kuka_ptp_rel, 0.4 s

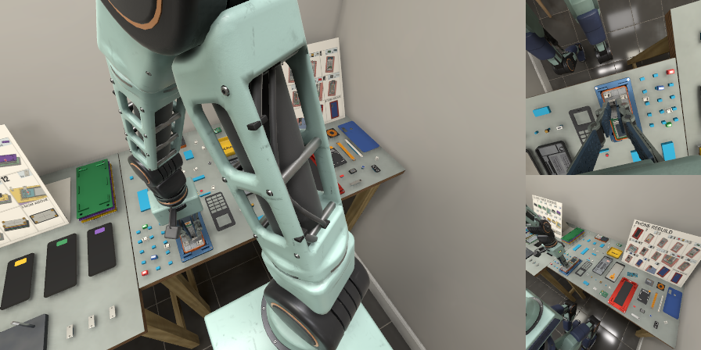R joints -24 18 2 136 -1 26 28, 324 143 59, 0 0 -100, 2 100 0, 13. Torso joints 330. Base. Camera -13 101 660, 55 -28 -78, -45 -89 0

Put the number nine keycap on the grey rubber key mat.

PTP_REL {A1 0.79, A2 1.13, A3 -0.20, A4 1.04, A5 -0.04, A6 -2.19, A7 -0.92}
GRIP(9.6)
